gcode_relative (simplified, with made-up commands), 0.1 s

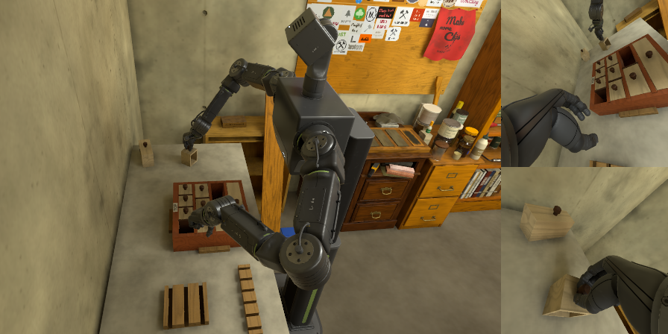R 420 -500 88, 0 0 -100, 50 -87 0, 9, tips 14 28 104, 19 49 104, 5 50 105, -8 33 50, -18 33 45. L 384 157 229, 0 0 -100, -53 85 -1, 30, tips 12 -18 104, 20 -60 105, 5 -61 105, -9 -34 56, -18 -33 50. Base. Camera 431 903 1068, -18 -77 -61, -98 16 9

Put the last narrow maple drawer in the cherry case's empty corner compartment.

T1 G91 G1 X0.0 Y0.0 Z7.2 A0.0 B0.0 C0.0 S0.0
T1 M100 (ring) 0.1 0.4 -1.2
T2 G91 G1 X0.0 Y0.0 Z0.0 A0.0 B0.0 C0.0 S30.2
